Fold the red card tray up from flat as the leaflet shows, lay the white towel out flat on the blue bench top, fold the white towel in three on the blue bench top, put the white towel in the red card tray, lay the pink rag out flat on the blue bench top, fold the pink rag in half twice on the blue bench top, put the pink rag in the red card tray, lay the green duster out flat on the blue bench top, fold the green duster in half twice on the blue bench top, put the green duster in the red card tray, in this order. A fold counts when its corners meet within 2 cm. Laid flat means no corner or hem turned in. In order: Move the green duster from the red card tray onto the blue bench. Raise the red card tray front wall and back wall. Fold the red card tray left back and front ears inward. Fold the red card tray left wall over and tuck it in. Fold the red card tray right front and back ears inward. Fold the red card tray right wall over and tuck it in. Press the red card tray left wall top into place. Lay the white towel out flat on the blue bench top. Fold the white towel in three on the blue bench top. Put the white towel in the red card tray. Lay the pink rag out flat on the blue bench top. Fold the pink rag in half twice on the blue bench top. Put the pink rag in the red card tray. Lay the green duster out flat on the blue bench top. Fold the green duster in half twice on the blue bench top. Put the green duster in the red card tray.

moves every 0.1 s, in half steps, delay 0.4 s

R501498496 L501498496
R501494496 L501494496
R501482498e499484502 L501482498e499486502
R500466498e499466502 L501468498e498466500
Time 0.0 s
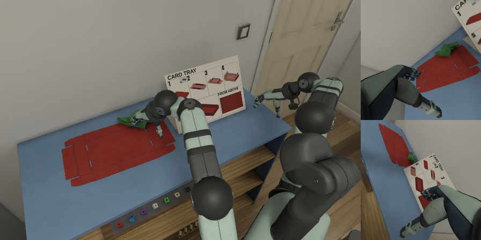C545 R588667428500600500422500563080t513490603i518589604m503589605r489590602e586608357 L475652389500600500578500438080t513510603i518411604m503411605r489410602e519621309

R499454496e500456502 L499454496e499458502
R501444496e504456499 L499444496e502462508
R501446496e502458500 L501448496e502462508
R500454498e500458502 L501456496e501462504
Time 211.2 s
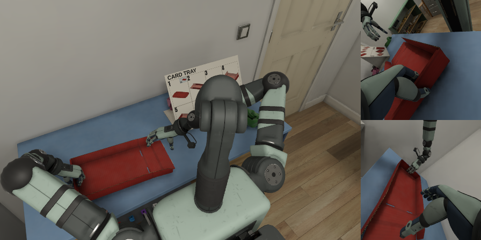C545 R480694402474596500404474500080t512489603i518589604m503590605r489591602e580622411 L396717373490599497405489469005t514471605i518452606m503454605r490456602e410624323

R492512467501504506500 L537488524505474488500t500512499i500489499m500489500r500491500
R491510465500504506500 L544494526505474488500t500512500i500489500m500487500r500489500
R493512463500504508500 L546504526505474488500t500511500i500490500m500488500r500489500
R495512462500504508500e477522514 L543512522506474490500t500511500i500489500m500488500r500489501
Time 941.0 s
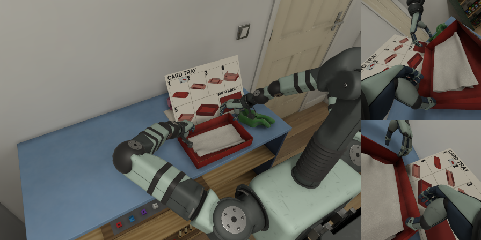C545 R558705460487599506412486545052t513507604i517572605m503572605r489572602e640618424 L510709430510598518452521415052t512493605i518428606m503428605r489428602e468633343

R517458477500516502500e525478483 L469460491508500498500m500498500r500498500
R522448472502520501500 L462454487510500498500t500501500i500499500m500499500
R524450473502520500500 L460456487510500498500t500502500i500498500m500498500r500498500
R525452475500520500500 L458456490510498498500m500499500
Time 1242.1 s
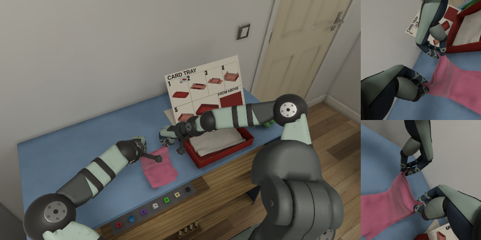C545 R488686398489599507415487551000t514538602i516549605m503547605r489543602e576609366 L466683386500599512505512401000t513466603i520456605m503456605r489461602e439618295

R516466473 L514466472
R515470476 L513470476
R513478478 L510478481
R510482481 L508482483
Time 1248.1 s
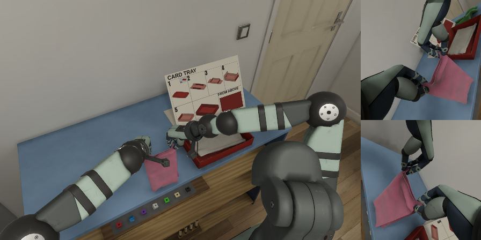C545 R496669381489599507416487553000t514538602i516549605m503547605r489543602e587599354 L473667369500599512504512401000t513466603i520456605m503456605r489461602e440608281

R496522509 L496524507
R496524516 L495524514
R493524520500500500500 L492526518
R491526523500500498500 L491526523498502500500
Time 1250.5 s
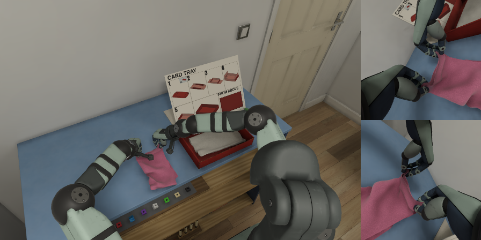C545 R477709415494600504415493553000t514538602i516549605m503546604r489543602e558629373 L455708403500600507503507400000t513466603i520456605m503456605r489461602e443635312

R488526526 L488528526
R491522521 L490522519500500500500
R495516514 L493514512
R496512509 L494514508
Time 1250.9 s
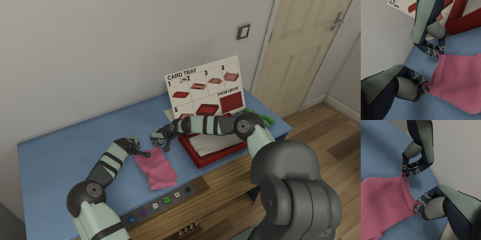C545 R474716421495600503415494553000t514538602i516549605m503546604r489543602e552638374 L452715410500600506503506400000t513466603i520456605m503456605r489461602e447642318

R496512509 L494516508
R497514511 L494514510
R499512511 L494512510
R499506504
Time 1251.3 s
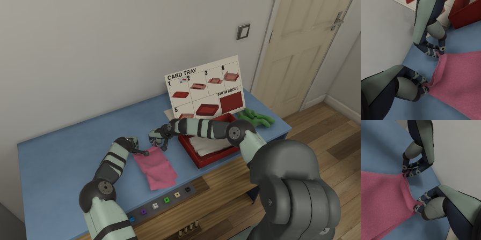C545 R472721426495600503415494553000t514538602i516549605m503546604r489543602e549644374 L449720415500600505503505400000t513466603i520456605m503456605r489461602e450647321

L500500498
R503498497
hold
hold
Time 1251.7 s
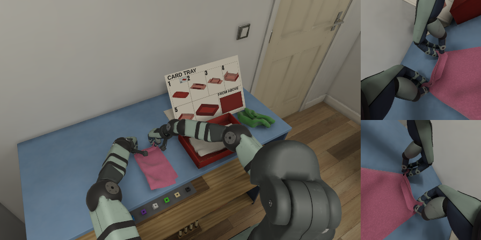C545 R471724428495600503415494553000t514538602i516549605m503546604r489543602e547648374 L448723417500600505503505400000t513466603i520456605m503456605r489461602e453651323

hold
Lt502486495i497509497m500503498r500499500
Lt501497498i498500499m500496499r500492501
Lt500508501i499490500m500489500r499484500
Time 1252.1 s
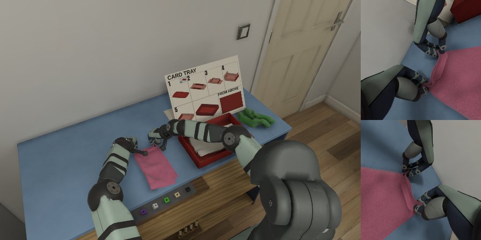C545 R471724428495600503415494553000t514538602i516549605m503546604r489543602e547648374 L448723418500600506503506400000t513466603i520456605m503456605r489461602e453651323

L501498496t500513501i499486500m500487500r499483500
Lt500514502i499486500m500489501r501488500
Lt500508501i499493500r501493500
Lm500498500
hold
L501490498
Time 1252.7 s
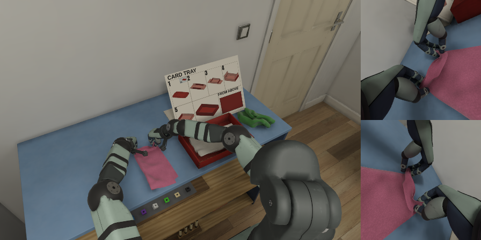C545 R471724429495600503415494553000t514538602i516549605m503546604r489543602e547649374 L448723417500600506503506400016t513474604i518446605m503445605r488446602e453651323

L501476498
L503468495t500501500m500499500r500499500
L503464495
L507468486502498500500i500499500
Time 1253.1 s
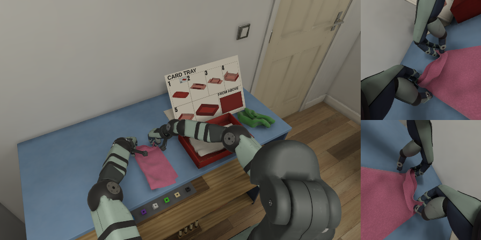C545 R471724429495600503415494553000t514538602i516549605m503546604r489543602e547648374 L448723417500600506503506400025t513480605i517441605m503442605r489441602e453651323

L518474467506496500500e467472473
L528476454509494502500t500501500m500499500r500499500
L529474450511494501500i500499500
L529476450510494500500t500502500i500499500m500498500r500499500
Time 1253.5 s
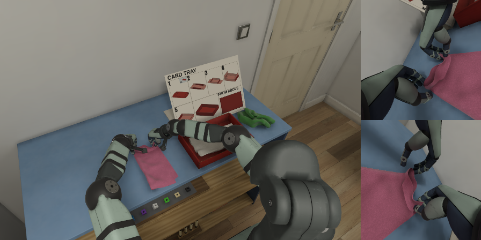C545 R471724428495600503415494553000t514538602i516549605m503546604r489543602e547648374 L448716417500600506503506400026t513480604i517441605m503441605r489441602e451645321

L526476448510494500500t500501500m500499500
L531480451511494501500t500502500i500499500m500499500r500499500
L543492456511496501500t500501500e484494479
L549500459511496501500t500502500i500498500m500499500r500498500
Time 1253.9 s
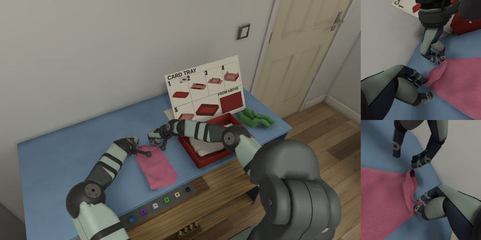C545 R470724428495600503415494553000t514538602i516549605m503546604r489543602e547648374 L453711408499599513508513401028t513481604i517440605m503440605r489440603e442637312

L547502459511496501500t500501500i500499500
L549500459511496501500t500501500i500498500m500498500
L553500458511496501500t500501500i500499500
L556500459511496501500i500499500r500499500
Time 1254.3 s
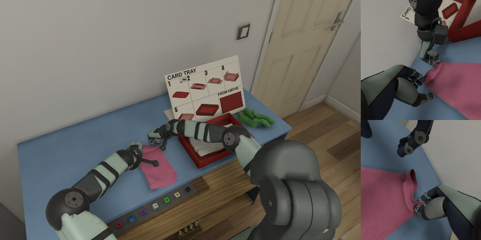C545 R471724428495600503415494553000t514538602i516549605m503546604r489543602e547649374 L461708398497598521511521403030t512482604i517439605m503439605r489439603e438634306

L554502462511496501500t500501500e513504519
L555508464511496501500t500502500i500499500m500499500r500498500
L553516464509496502500
L551522465509494502500i500499500m500499500
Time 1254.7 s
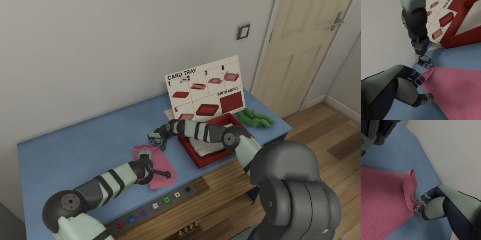C545 R471724428495600503415494553000t514538602i516549605m503546604r489543602e547649374 L472709390496595529514530406033t512483604i518437605m503437605r489437603e439632307

L551522466509494502500i500499500m500499500
L553524464507494502500t500501500i500499500m500499500r500499500
L555522464507494502500i500499500m500499500e590526562
L545516472509496502500e589516552
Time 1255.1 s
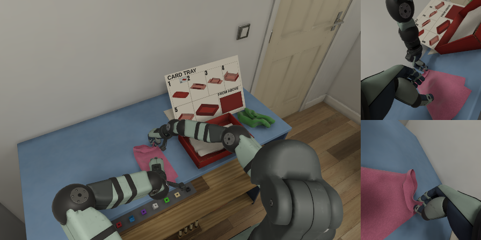C545 R471724428495600503415494553000t514538602i516549605m503546604r489543602e547649374 L483711382493593536517537409036t512485604i518437605m503436605r489436603e445634314

L521506486
L505500495
R499500496500500498500
R499498496
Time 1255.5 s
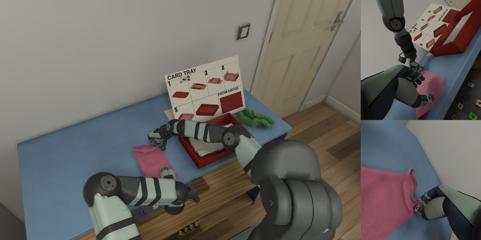C545 R471724428495600503415494553000t514538602i516549605m503546604r489543602e547649374 L494716375491590542520543412038t512486604i518436605m503435605r489435603e462639326

hold
hold
hold
hold
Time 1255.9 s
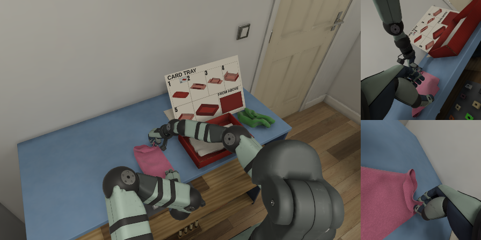C545 R471724429495600503415494553000t514538602i516549605m503546604r489543602e546649373 L495717375490590543520544412038t512486604i518435605m503435605r489435603e464639327

hold
L500510500500496500500e507502504
L499520502498492500500t501501500i500499500m500499500r500499500
L501524504498492500500e525510510
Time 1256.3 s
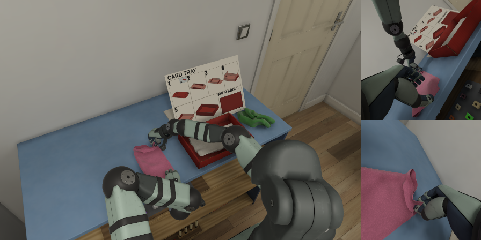C545 R471724428495600503415495553000t514538602i516549605m503546604r489543602e546649373 L495716375490590543520544412038t512486604i518435605m503435605r489435603e464639327

L501526504500492500500
L501526504500490500500t500501500e528512512
L501524504498490499500e527508510
L500520502e522504507
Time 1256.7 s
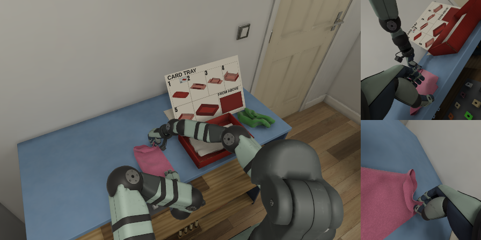C545 R471724428495600503415495553000t514538602i516549605m503546604r489543602e546649373 L495720376488590541524543413039t513486604i518435605m503435605r489434603e468641328

L500516498500498500500
L501512498500498500500e517502504
R500498494 L501514498
L503512497e519502503
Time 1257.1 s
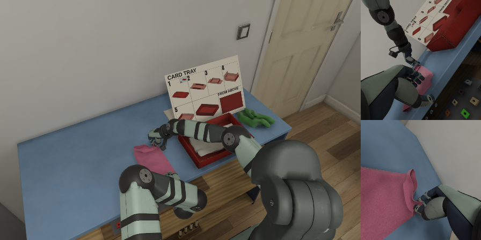C545 R471724428495600503415495553000t514538602i516549605m503546604r489543602e546649373 L495726377486591540529542414040t513487604i518435605m503434605r489434603e474643331

R503498495 L503512497500498500500t500498500i500502500m500502500r500502500
R504498493 Lt500499500i500501500m501500500r500505500
R504498493 L503502495500500500500t500494500i500503500m500502500r500506500
R506498490 L504500493502500500500t500499500i500501500m500501500r500501500
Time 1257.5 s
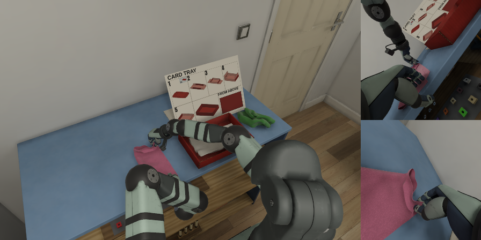C545 R471724428495600503415495553000t514538602i516549605m503546604r489543602e546648373 L495729378486591540530542414040t513487604i518435605m503434605r489434603e478644331

R507498488 L504500491502500501500t500496500i500505500m500505500r500503500
R509498485 L504498491t500496500i500505500m500508500r500505500
R507496488 L504498491i500505500m500511500
R505496488 L504500491t500496500i500505500m500505500r500505500e510494500
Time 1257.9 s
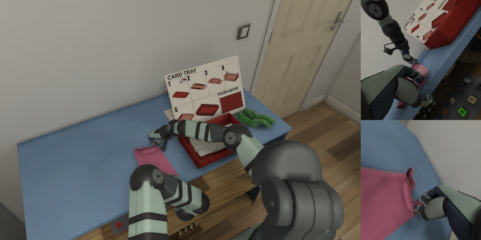C545 R472724427495600503415494553000t514538602i516549605m503546604r489543602e548647374 L495729377485590541531543415036t513484604i518436605m503434605r489439603e480644332

R504498491 L504500491t500496500i500505500m500501500
Lt500496500i500505500e508494500
R501498496 Lt500499500i500502500m500502500r500502500
Lt500493498i500506499m500505499r500503500
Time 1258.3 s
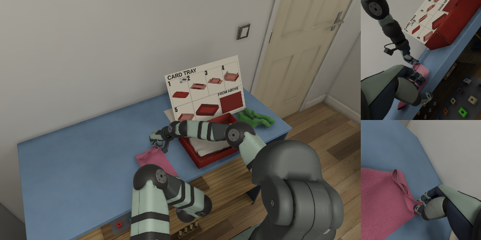C545 R473723425495600503415494553000t514538602i516549605m503546604r489543602e549644374 L496729377485590541530544416027t513480605i518441605m503439606r489444603e483644332

Lt500498500i500504500m500504500r500500499
Lt500501500i500502500
Lt500495499i500506498m500502499r500502500
R500498498 Lt500501500i500502499m500502499r500499500
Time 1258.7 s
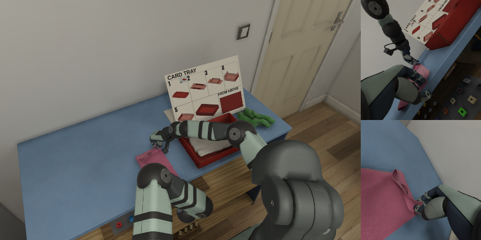C545 R473723424495600503415495553000t514538602i516549605m503546604r489543602e550644374 L496729376485590541530544416022t513477604i518443606m503440606r489446603e485643332

Lt499500500i500503499r500501500
Lt500495499i500507499m501503500r500503500
Lt501486496i500511497m501505499
Lt502483494i499513496m500506498
R500498498 Lt500506501i499500500m500502500r500497500
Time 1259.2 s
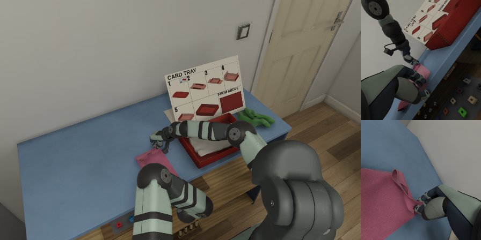C545 R473723424495600503415495553000t514538602i516549605m503546604r489543602e550644374 L496728376485590541530544416018t513474604i518445605m503442605r489446602e485643332

Lt499513504i500497501r500496500
Lt499516505m500500502
Lt499507502i501497501
Lt500501500
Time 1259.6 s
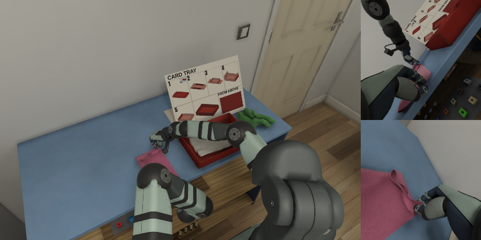C545 R473723424495600503415494553000t514538602i516549605m503546604r489543602e550644374 L496728376485590542530544416002t514463600i517449604m503447604r489449602e485643332

Li500499500
Li500501500
Lt500497500i500504500r500502500
R502498493 L500504494t500496499i500503499m500501500r500506500
R505498488 L502504491500500498500t501490497i499506498m500503499
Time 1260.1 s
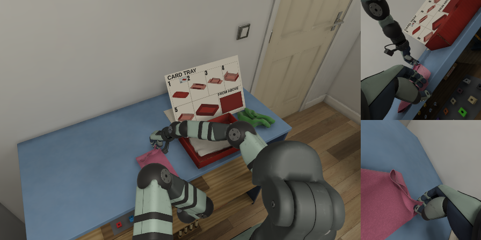C545 R473723424495600503415494553000t514538602i516549605m503546604r489543602e549644374 L496728376484590542530544416017t513475604i518445606m503446605r489446602e485643332

R505498488 L501502489t500498500i500505500m500501500r500502500e506498500
R505500488e509502504 L503500489t500498501i500504500m500501500r500503500
R505500486 L504500491i500505500
R505500488 L502498493t499498501
Lt500494498i499508498m500504499r500503500
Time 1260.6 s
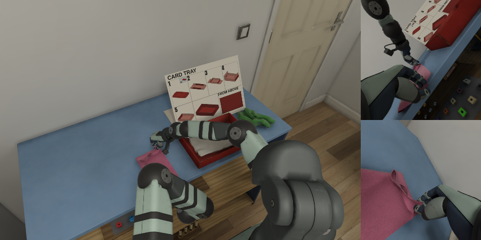C545 R474723423495600503415494553000t514538602i516549605m503546604r489543602e550642375 L497728375485590542530544416009t513469603i518448605m503446605r489451602e486643332

L500500494t501486494i499511496m500506498r500503500
Lt502482492i499513495m500508498r500504500
L501500496
R501498496
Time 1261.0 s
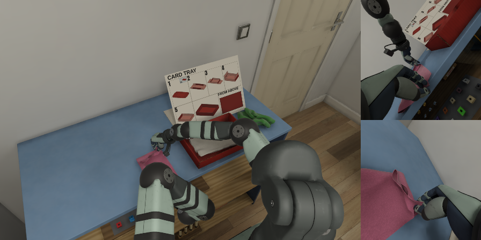C545 R475723421495600503415494553000t514538602i516549605m503546604r489543602e552642375 L497728375485590542530544416006t513468605i518452606m503447605r489453602e486642332

L501496498
R501498496 Li500510496
R501498496 Lm500503499
hold
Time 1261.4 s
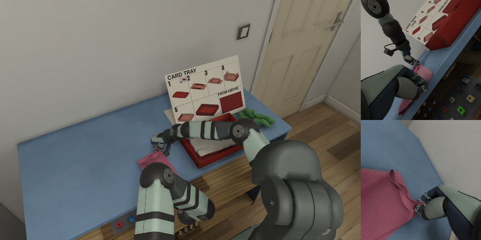C545 R475723421495600503415495553000t514538602i516549605m503546604r489543602e552642375 L497728374485590541530544415000t512461602i517455605m503453604r489457602e487642332

Lt502489495i499510496
Lr500501500
hold
L499498496t502488495i499510496
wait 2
Li500511496m501503499
Lr500501500
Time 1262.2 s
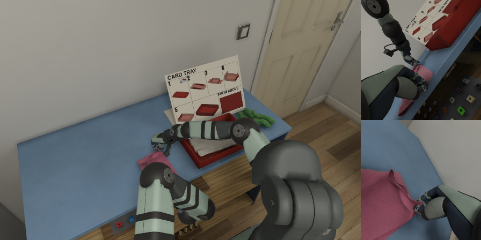C545 R475723421495600503415495553000t514538602i516549605m503546604r489543602e552642375 L497727374485590541531544415000t512461602i517456605m503454604r489458602e486642332

Lt502488494
L498494499498500499500t502487494m500504498
L496488501493500498500
L495484503493500498500
L495482503496500499500
L497484503496500499500m500503499
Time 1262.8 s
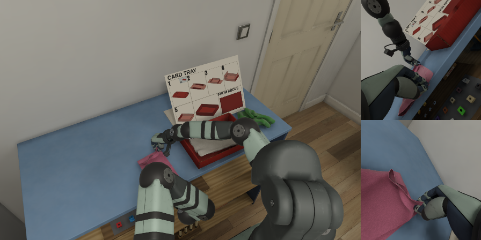C545 R475723421495600503415495553000t514538602i516549605m503546604r489543602e552642375 L497727374485590541531544415000t514461602i519457605m504454604r489459602e485641332

L497484505495500497500
L495484505495500497500
L493482506496500499500i498510495
L493482504496500499500r500501500
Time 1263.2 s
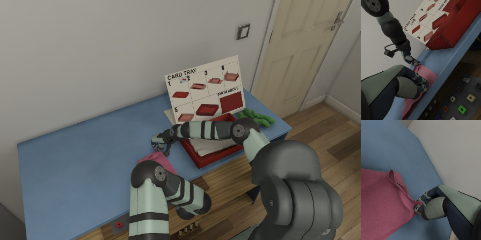C545 R475723421495600503415495553000t514538602i516549605m503546604r489543602e552642375 L496724376486592537531539414000t514461602i519457605m504454604r489459602e480636330

L495482503498500499500
L500490500498500499500
L501496498
hold
